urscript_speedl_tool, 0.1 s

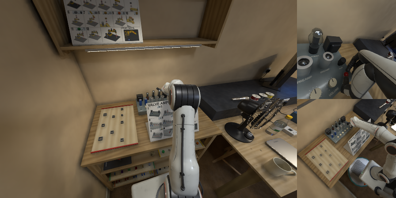R 231 668 781, 0 100 0, 69 0 72, 7, tips 23 46 154, 26 86 156, 9 63 99, -14 58 88, -30 58 80. Base. Camera 1545, 0 61 79, 100 0 0

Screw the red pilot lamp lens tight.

speedl(in_tool([0.000, 0.000, 0.000, 0.00, 0.00, 0.00]), a=5)
rq_move(235)
set_thumb([-0.005, -0.053, 0.009])
set_index([-0.008, 0.049, 0.010])
set_middle([0.000, 0.000, 0.000])
set_ring([0.000, 0.000, 0.000])
set_little([0.000, 0.000, 0.000])
set_base([0.000, 0.000, 0.00])
